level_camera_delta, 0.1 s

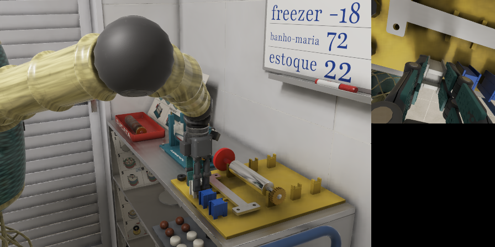R 27 485 970, 0 100 -1, 42 -1 -91, 28. Base. Camera 546, -1 30 95, 100 2 0

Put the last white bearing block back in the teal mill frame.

R501484501500500500490 B500500500
